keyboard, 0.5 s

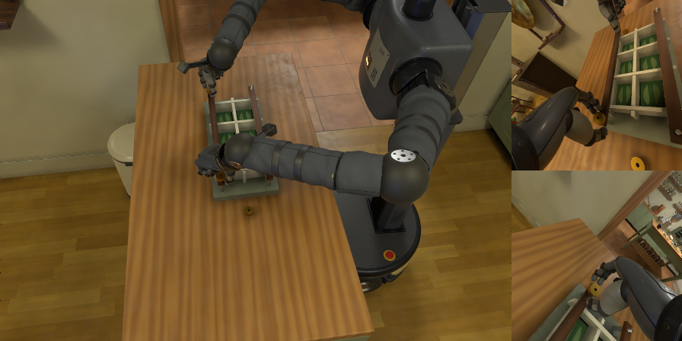R -140 839 963, 0 100 0, -39 0 92, 33, tips 15 23 124, 24 71 126, 6 71 125, -10 41 65, -22 39 59. L -89 839 634, 1 100 0, 70 -1 -72, 34, tips 15 -22 124, 24 -70 125, 7 -71 126, -10 -40 66, -22 -39 60. Base. Camera 930, 0 79 61, 100 0 0

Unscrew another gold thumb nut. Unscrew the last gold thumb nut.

R> d1 f1 e43 ring 0 -1 1 L> s1 e44 x1
